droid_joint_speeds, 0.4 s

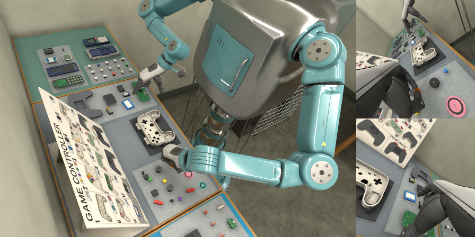R joints 41 42 -83 134 5 -102 100, 329 -161 69, 0 1 -100, 95 -31 0, 72, tips 15 -12 123, 15 105 124, 6 44 74. L joints 31 44 -46 100 74 -61 -43, 409 174 46, 0 0 -100, -25 97 0, 1, tips 18 -34 106, 18 -57 108, 7 -44 71. Torso joints 408. Base. Camera 687 462 756, -44 -49 -76, -84 52 15

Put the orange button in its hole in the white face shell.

[0.00, 0.00, 0.00, 0.00, 0.00, 0.00, 0.00, 0.25, 0.000, 0.000, 0.000, 0.000, 0.000, 0.000, 0.000, 0.000, 0.000, 0.05, -0.44, -0.17, 0.11, -0.73, -0.02, 0.86, 1.00, 0.000, 0.000, 0.000, 0.000, 0.000, 0.000, 0.000, 0.000, 0.000, 0.000, 0.000, 0.000, 0.000]
